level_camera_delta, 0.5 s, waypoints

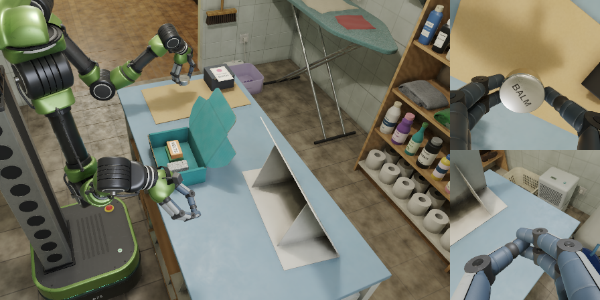R -37 782 573, 71 65 -28, -37 0 -93, 0, tips 0 -2 144, 12 -2 143, -12 -2 143. L -130 895 1385, 1 100 1, 66 -1 75, 45, tips 0 29 144, 12 -33 146, -12 -33 146. Base. Camera 1025, 4 69 72, 100 -6 0

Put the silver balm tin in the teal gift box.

R500500500500500500500t500521486i500489494m500487493 L465503304499535500485t500471488i500528492m500528492 B500500500
